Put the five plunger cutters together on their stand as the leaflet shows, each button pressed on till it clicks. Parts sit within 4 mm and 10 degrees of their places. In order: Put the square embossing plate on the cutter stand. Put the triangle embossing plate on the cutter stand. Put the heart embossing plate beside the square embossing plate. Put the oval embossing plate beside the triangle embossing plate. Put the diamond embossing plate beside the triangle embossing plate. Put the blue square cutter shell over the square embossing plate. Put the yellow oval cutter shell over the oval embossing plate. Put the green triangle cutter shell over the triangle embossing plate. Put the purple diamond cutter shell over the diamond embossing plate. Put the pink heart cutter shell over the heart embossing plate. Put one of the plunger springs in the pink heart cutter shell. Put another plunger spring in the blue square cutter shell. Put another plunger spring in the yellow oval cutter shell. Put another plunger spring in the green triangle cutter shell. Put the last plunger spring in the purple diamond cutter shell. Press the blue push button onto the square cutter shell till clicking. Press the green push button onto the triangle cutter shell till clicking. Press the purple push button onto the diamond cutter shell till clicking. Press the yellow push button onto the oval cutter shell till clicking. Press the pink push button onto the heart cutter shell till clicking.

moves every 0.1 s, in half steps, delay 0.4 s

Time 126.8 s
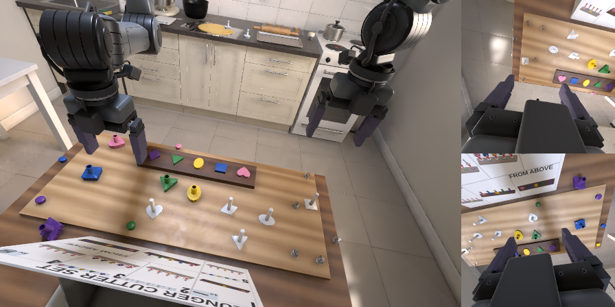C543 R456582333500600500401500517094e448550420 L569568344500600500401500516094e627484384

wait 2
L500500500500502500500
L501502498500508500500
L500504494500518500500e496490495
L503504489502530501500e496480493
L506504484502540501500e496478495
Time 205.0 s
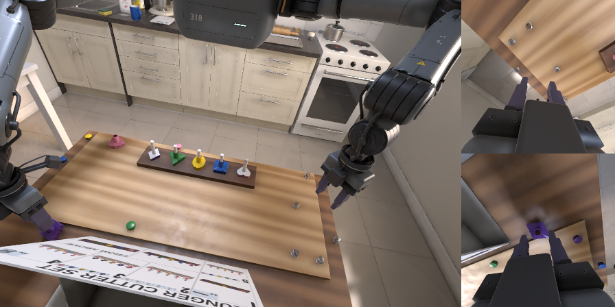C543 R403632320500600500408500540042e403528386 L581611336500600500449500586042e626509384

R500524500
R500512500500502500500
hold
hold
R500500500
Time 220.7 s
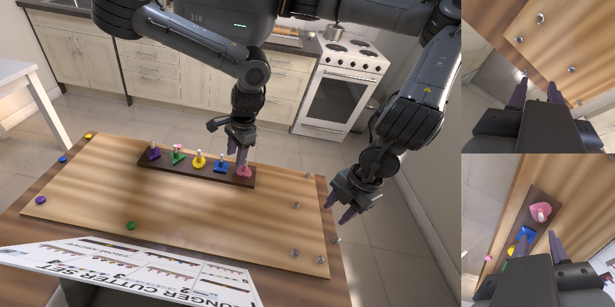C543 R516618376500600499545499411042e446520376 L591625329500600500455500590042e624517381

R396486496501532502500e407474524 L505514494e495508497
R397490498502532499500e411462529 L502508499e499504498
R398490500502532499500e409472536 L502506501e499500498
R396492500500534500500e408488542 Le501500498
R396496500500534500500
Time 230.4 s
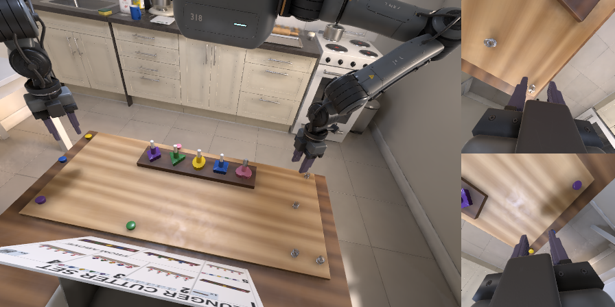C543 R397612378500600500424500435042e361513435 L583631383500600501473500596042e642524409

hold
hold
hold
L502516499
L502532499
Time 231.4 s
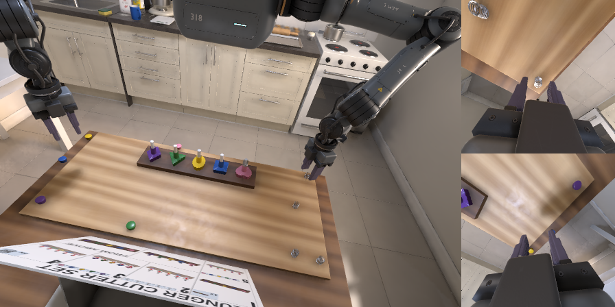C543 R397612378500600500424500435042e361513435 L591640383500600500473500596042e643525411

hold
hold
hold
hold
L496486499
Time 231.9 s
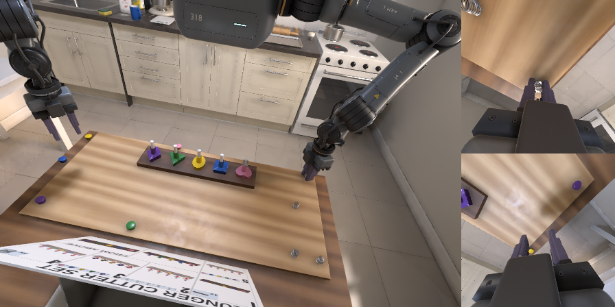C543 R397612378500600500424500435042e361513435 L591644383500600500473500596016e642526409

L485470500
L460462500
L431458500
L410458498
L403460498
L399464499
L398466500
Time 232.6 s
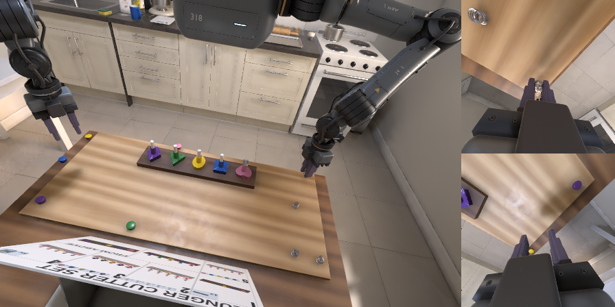C543 R397612378500600500424500435042e361513435 L585637383500600500473500596016e640526405

L397468498e408498403
L397470498
L395472498
L396474500e381476425
L396476500e376464435
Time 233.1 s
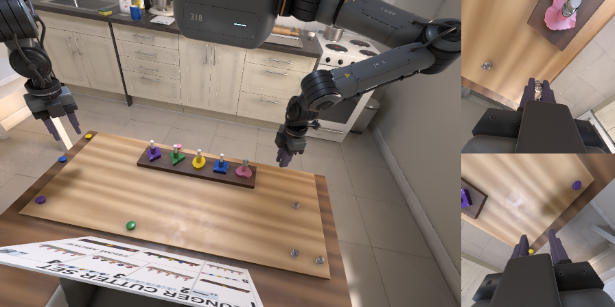C543 R397612378500600500424500435042e361513435 L557627383500600500473500596016e621527379

L397478498e374458450
L406484499e391468466
L420490499
L446498502
L469504501
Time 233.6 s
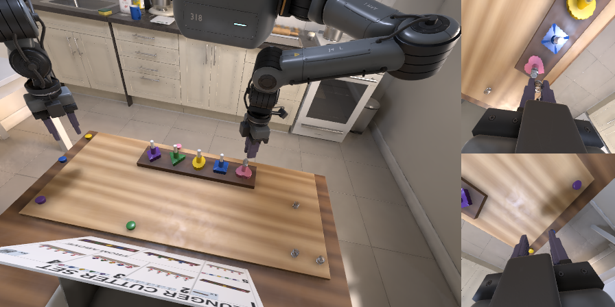C543 R397612378500600500424500435042e361513435 L528619382500600500473500596016e587520359

L485508498
L495506497
L500504500
L500502500
hold
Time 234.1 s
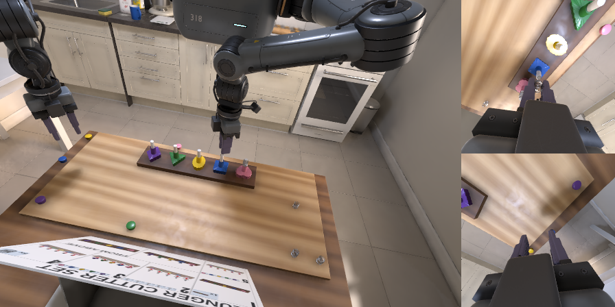C543 R397611378500600500424500435042e361514435 L512618382500600500473500596016e573519356

hold
L502510501
L504520501
L502526501
L500530500
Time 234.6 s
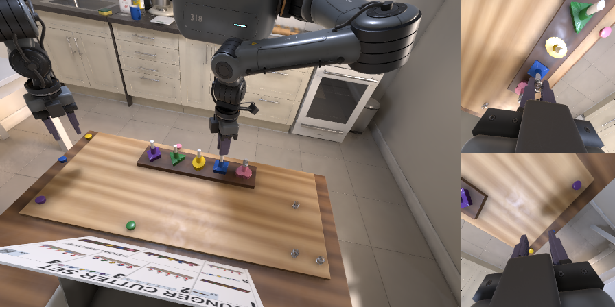C543 R397612378500600500424500435042e361514435 L511619382500600500473500596016e573520356

L500530500
L500524500
L499516498
L500510500
hold
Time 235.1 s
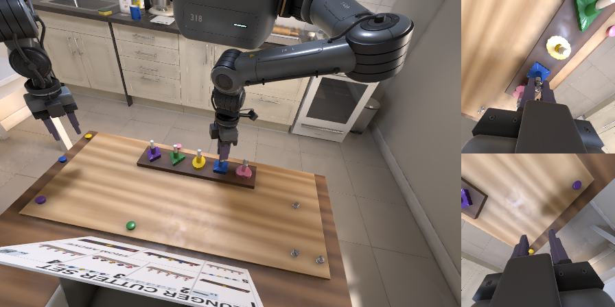C543 R397612378500600500424500435042e361514435 L511625382500600500473500596016e572524357

hold
hold
L500500500500500500526
hold
hold
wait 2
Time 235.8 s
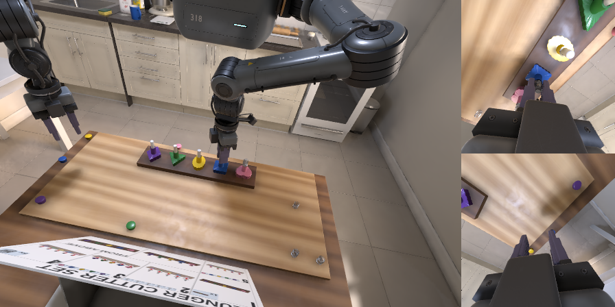C543 R397612378500600500424500435042e361514435 L511629382500600500473500596016e572527357

hold
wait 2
L500482500
L500464500e501470498
L507462496
L519470488
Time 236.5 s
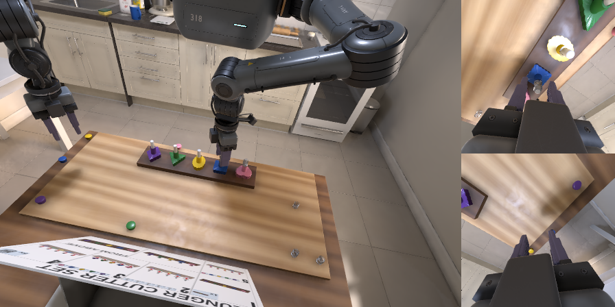C543 R397612378500600500424500435042e361514435 L511629382500600500473500596042e572527357

L547480477
L573488463
L587498457
L590506452e598484533
L590512454
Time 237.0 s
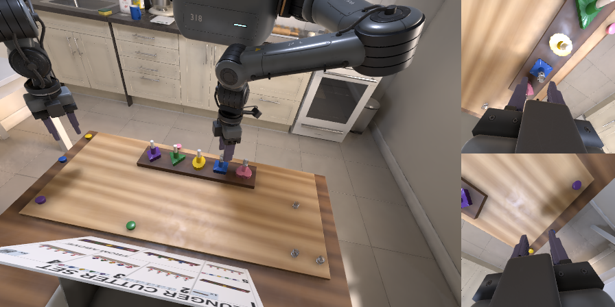C543 R397612378500600500424500435042e361514435 L517620379500600500473500596042e579520357

L590514454
L590516454
L589518454
L588524452
L587530455e549500537
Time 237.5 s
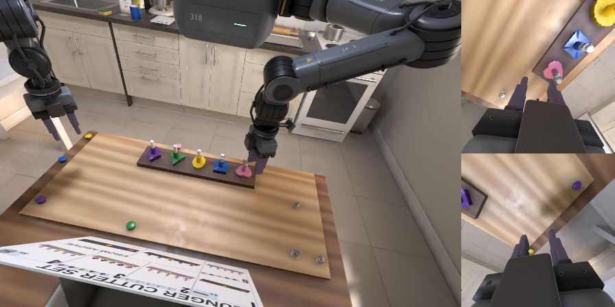C543 R397612378500600500424500435042e361513435 L542622366500600500473500596042e606518367

L580536459e535508533
L568538463e530528531
L546534478
L524526489
L509518495
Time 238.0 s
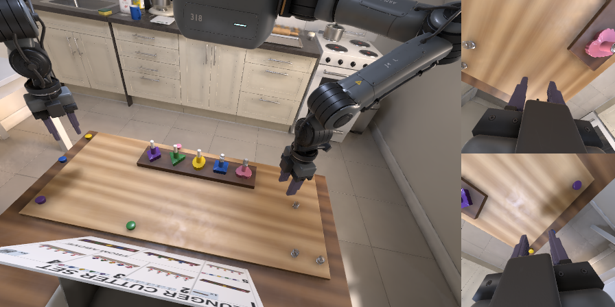C543 R397612378500600500424500435042e361514435 L564628355500600500473500596042e620519377

L501510498
hold
hold
hold
L500516500
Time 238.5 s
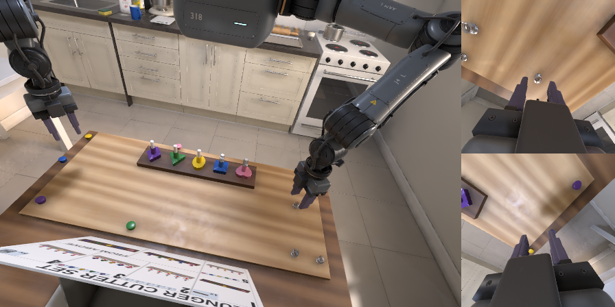C543 R397612378500600500424500435042e362513435 L573636350500600500473500596042e624523382

L498532501
L499534502
L500526500500500500466
L502518499
L500510500
hold
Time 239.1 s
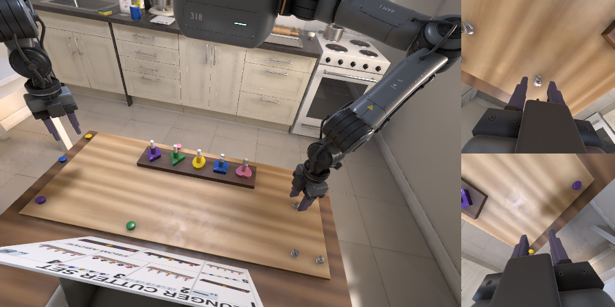C543 R397612378500600500424500435042e361513435 L572640350500600500473500596042e623526380

hold
hold
hold
hold
L498484501
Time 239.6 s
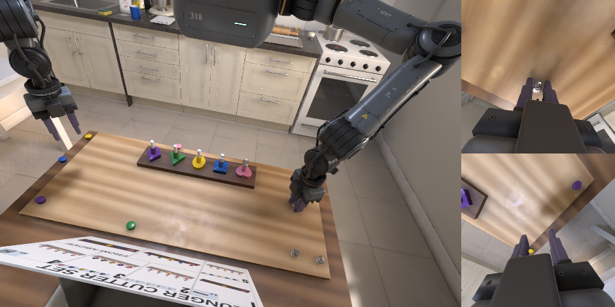C543 R397612378500600500424500435042e361513435 L573644351500600500473500596016e622528380

L490468503
L467456514
L441452526e482482481
L422456534e467482468
L415460536
L409464538
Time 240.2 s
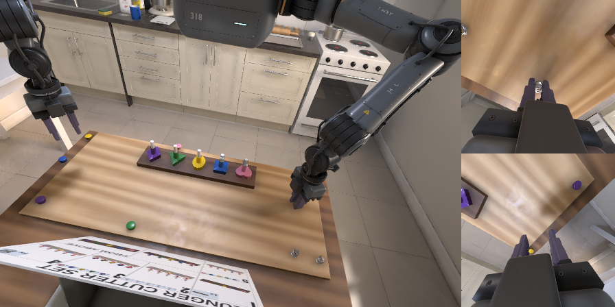C543 R397612378500600500424500435042e361513435 L572640351500600500473500596016e623526380

L408470540
L408472542
L408474542e420494455
L408476540e412492458
L405478539e407500463
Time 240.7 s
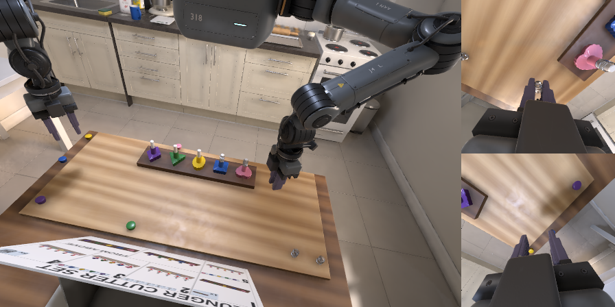C543 R397612378500600500424500435042e361513435 L548627361500600500473500596016e610523370

L406480541e403498469
L406482543e391476472
L406482541e383472481
L407486539
L417492536e405496497
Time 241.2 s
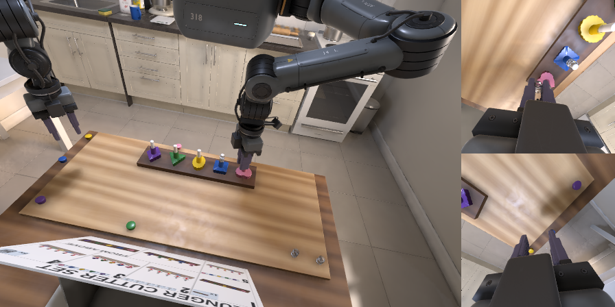C543 R397612378500600500424500435042e362513435 L522621372500600500473500596016e584522359

L434500530e418484504
L456504520e443484505
L474506512
L489506503
L494506502
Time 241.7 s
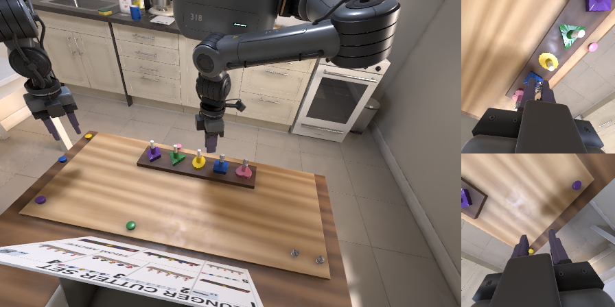C543 R397612378500600500424500435042e361513435 L499617382500600500473500596016e560518356

hold
hold
hold
L499510498
L499520496
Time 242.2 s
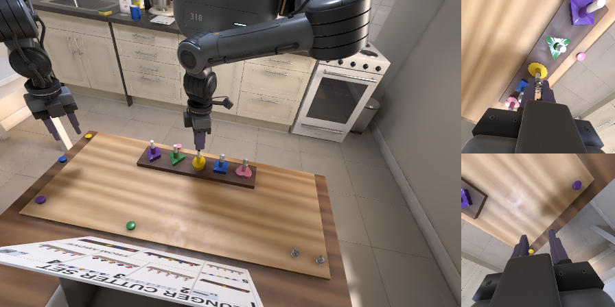C543 R397612378500600500424500435042e361513435 L492619385500600500473500596016e551517357

L499528498
L499530498
L500528500
L500526500
L500518500
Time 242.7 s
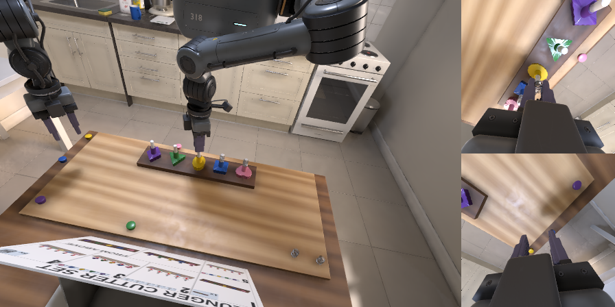C543 R397612378500600500424500435042e361513435 L492623385500600500473500596016e550520357

L500510500
hold
hold
L500500500
hold
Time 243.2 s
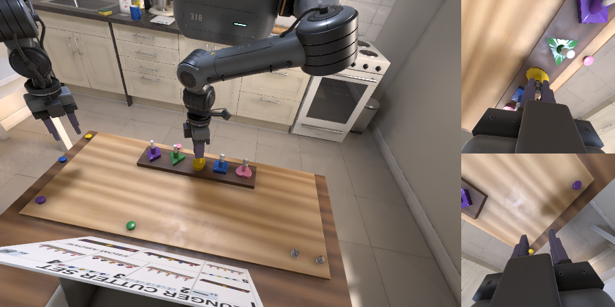C543 R397612378500600500424500435042e361513435 L492629385500600500473500596016e550524357

L500500500500500500526
hold
hold
hold
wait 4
L500482500
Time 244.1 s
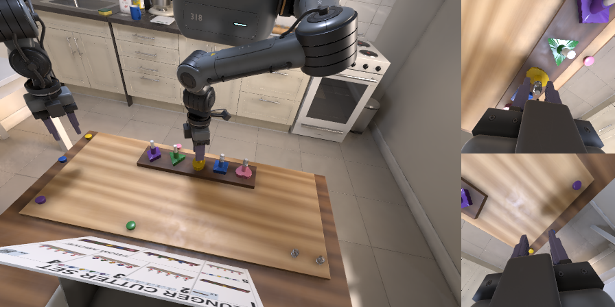C543 R397612378500600500424500435042e361513435 L492629385500600500473500596040e550525357

L502464499
L506460494
L517466487e522468496
L538474466
L561484446
L575492438
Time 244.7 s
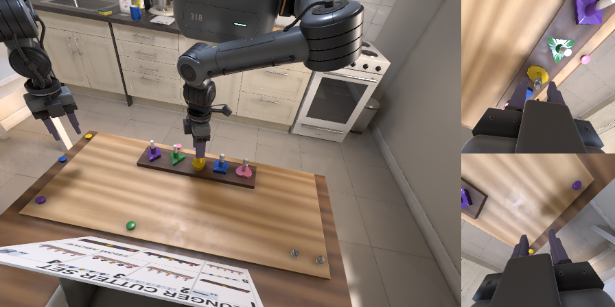C543 R397612378500600500424500435042e361513435 L492623384500600500473500596042e552521357

L576498433
L576504433e582486509
L578506433e575484513
L577508431
L578510433
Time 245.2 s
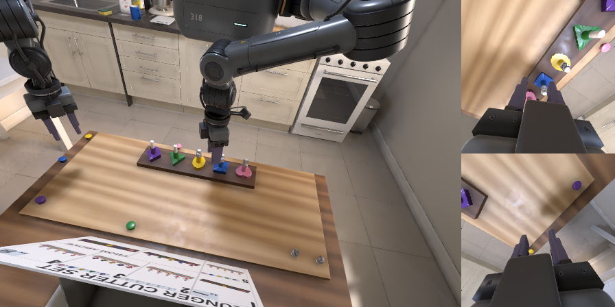C543 R397612378500600500424500435042e361513435 L509618370500600500473500596042e572515356

L576512433
L576512433
L576514433e545496518
L576514433e536500516
L575516431e543518518
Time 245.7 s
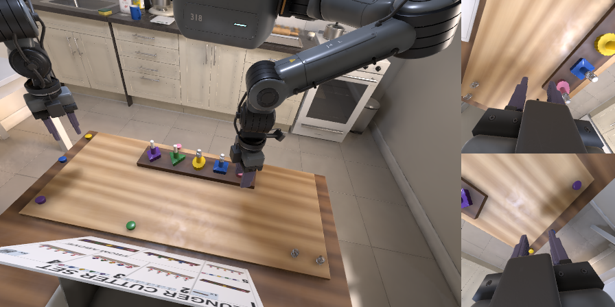C543 R397612378500600500424500435042e361513435 L528621353500600500473500596042e589513360

L578518434e539522518
L576518435
L574520434
L574522434
L574524434
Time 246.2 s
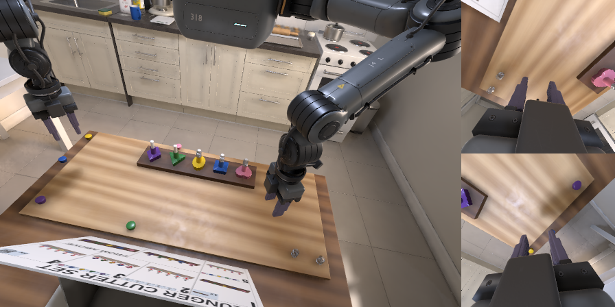C543 R397612378500600500424500435042e361513435 L550625334500600500473500596042e602514365

L569524439
L561524446
L545522461e491524498
L527518477e493522498
L512512490
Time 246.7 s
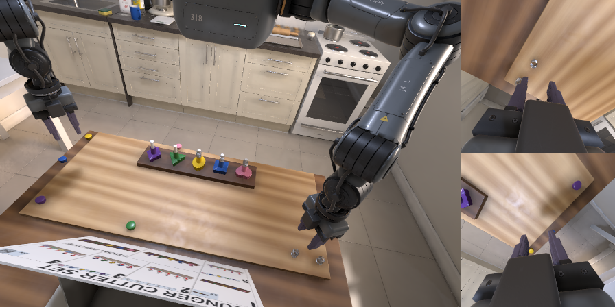C543 R397612378500600500424500435042e361514435 L573632314500600501473499596042e605520366

L503508495
hold
hold
hold
L502516499
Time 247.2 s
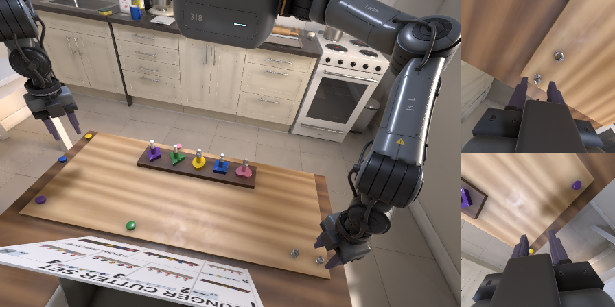C543 R397612378500600500424500435042e361513435 L580636308500600500473500596042e602525366

L502530499
L501532502
L500526500500500500467
L501518498
L500510500
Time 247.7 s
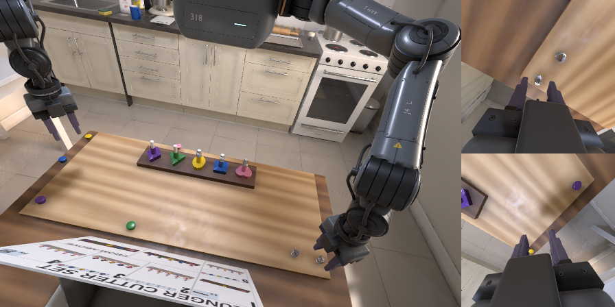C543 R397612378500600500424500435042e361513435 L580639308500600500473500596042e601527365

L500504500
hold
hold
hold
hold
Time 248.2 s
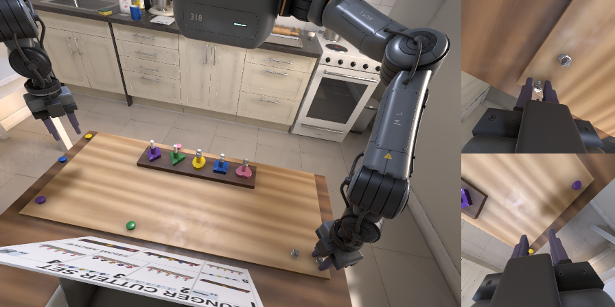C543 R397612378500600500424500435042e361513435 L580644308500600500473500596018e600530365

hold
L499488502
L492476507
L471470521
L447470539
L430470552
L422472559e504478501
L420474560e497484497
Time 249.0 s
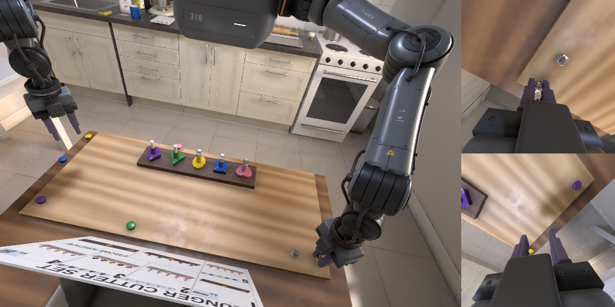C543 R397612378500600500424500435042e361513435 L579640309500600500473500596017e602527366

L420478560e490488495
L418480560
L418478560
L419480562
L420482562
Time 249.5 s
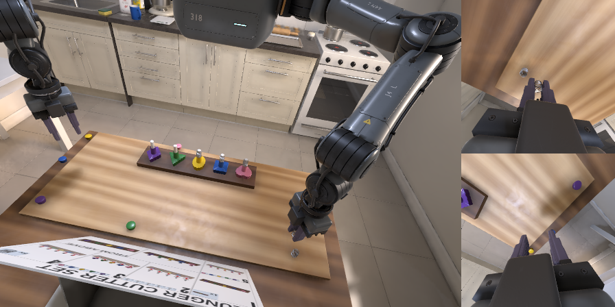C543 R397612378500600500424500435042e361513435 L560633323500600500473500596017e604523366

L418482560e452494479
Re500498500 L416480561
L419482562
L418484560
L419486562
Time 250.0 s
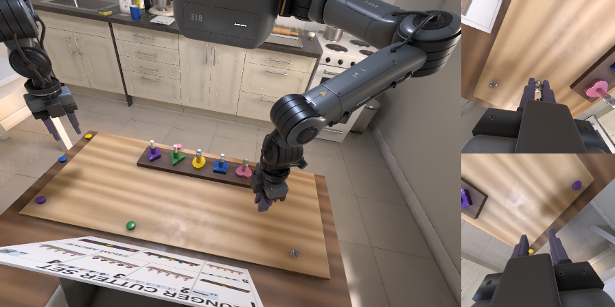C543 R397612378500600500424500435042e361514435 L535627342500600500473500596017e594521362

L418484560
L418484560
L419486562e412498493
L417488563e401480497
L418488560e401482503
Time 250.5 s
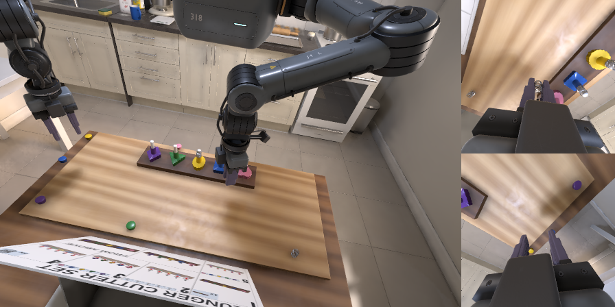C543 R397612378500600500424500435042e362513435 L512622359500600500473500596017e576522357

L418488560e411498510
L418492560e407492516
L431496554e414480520
L444498542e431486521
L461502529e456500513
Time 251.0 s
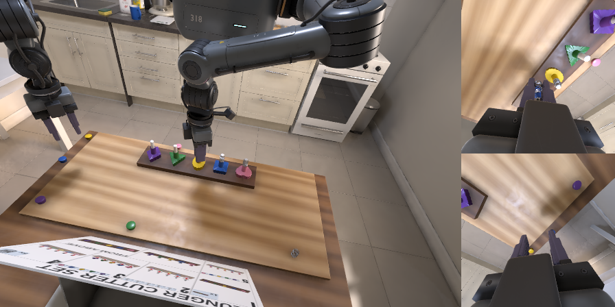C543 R397611378500600500424500435042e361514435 L491619374501600500473500596017e555519356

L476506518e476510509
L490506507
L497504503
L498504501
hold
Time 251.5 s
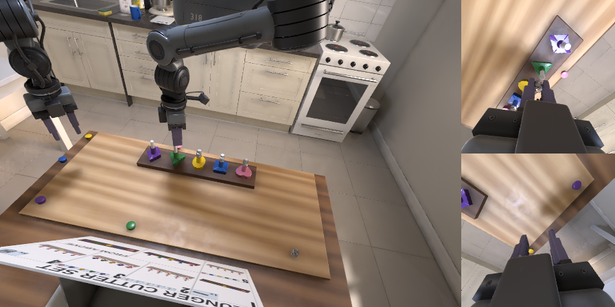C543 R397612378500600500424500435042e361513435 L473618388500600500473500596017e533518362

hold
hold
L500508500
L499520498
L500528500
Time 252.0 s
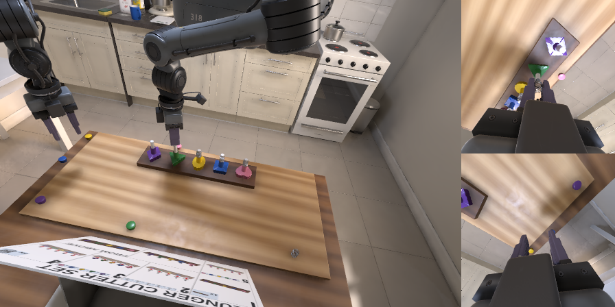C543 R397612378500600500424500435042e361513435 L472619388500600500473500596017e533519362

L500530500
L500528500
L500524500498500501500
L500518500
L500510500
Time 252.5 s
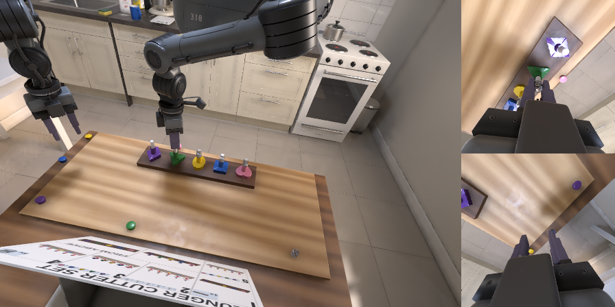C543 R397612378500600500424500435042e361513435 L472624388500600500473500596017e532522362

L500504500
hold
hold
L500500500500500500525
hold
